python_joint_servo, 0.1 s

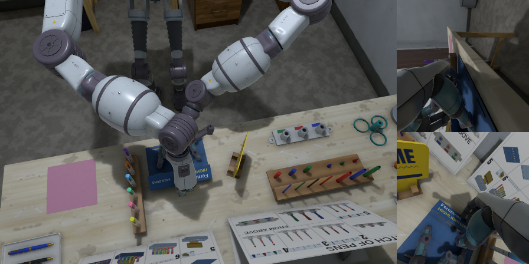R joints 110 3 -84 61 62 -85 44, 838 154 62, -34 -21 -92, 91 17 -37, 49, tips 21 23 153, 30 97 155, 6 89 153. L joints -56 131 53 114 -13 -32 41, 777 141 14, 81 16 -56, -19 98 0, 86, tips 21 15 152, 22 -129 153, 8 -55 93. Torso joints 398. Base. Camera 1138 203 987, -44 1 -90, 1 100 1
right.servo_j([1.916, 0.045, -1.459, 1.072, 1.089, -1.480, 0.768])
right.gripper.move(0.049)
right.move_thumb(0.021, 0.023, 0.153)
right.move_index(0.030, 0.097, 0.155)
right.move_middle(0.006, 0.089, 0.153)
left.servo_j([-0.982, 2.293, 0.923, 1.985, -0.226, -0.561, 0.712])
left.gripper.move(0.086)
left.move_thumb(0.021, 0.015, 0.152)
left.move_index(0.022, -0.129, 0.153)
left.move_middle(0.008, -0.055, 0.093)
torso.move(0.398)
base.move(0.000, 0.000, 0.000)

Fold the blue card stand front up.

right.servo_j([1.912, 0.065, -1.462, 1.118, 1.077, -1.478, 0.792])
right.gripper.move(0.034)
right.move_index(0.030, 0.076, 0.151)
right.move_middle(0.006, 0.093, 0.155)
left.servo_j([-1.005, 2.294, 0.933, 1.967, -0.240, -0.551, 0.729])
left.gripper.move(0.071)
left.move_thumb(0.039, 0.007, 0.154)
left.move_index(0.027, -0.127, 0.154)
